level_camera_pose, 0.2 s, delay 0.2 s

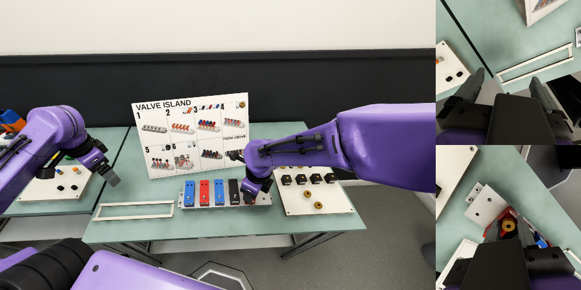R 109 525 245, 0 100 0, -55 0 -83, 34. L -359 458 282, 0 100 0, 84 0 -54, 92. Base. Head 14 49. Camera 606, 0 75 66, 100 0 0
R527631311500600500445500417034 L410614321500600500584500446092 B500500500 E500500

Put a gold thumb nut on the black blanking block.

R527626311500600500461500408034
